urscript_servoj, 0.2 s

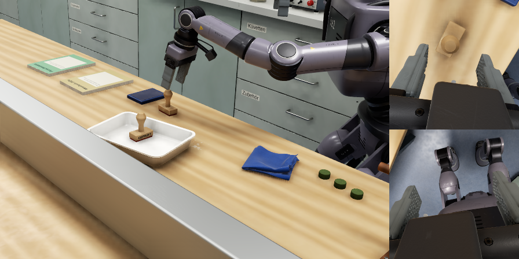R joints 135 -5 -93 71 -45 98 -103, 335 65 323, 0 0 -100, 0 -100 0, 94. L joints 80 10 -55 48 59 -91 -2, 643 131 104, 24 -14 -96, -53 -85 -1, 64. Torso joints 269. Camera 561 1562 610, 1 -91 -42, -100 -3 4
servoj([2.3579, -0.0786, -1.6297, 1.2381, -0.7875, 1.7101, -1.7913]) # right
rq_move(0) # right
servoj([1.4011, 0.1732, -0.9599, 0.8355, 1.0368, -1.5816, -0.0334]) # left
rq_move(82) # left
set_torso([0.269])

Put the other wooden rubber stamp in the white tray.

servoj([1.3926, 0.1254, -0.9672, 0.7136, 1.0208, -1.5108, -0.0926]) # left
rq_move(94) # left
